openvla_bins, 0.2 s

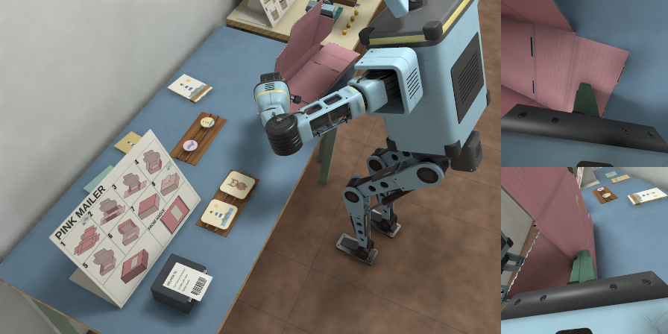R 246 -550 1864, -42 89 -16, -87 -34 36, 0. L 113 -204 1763, 19 40 89, -55 80 -24, 0. Base. Camera 2041, 0 -64 -77

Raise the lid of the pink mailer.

110 118 141 127 129 127 0 128 128 128 128 128 128 0 128 128 128
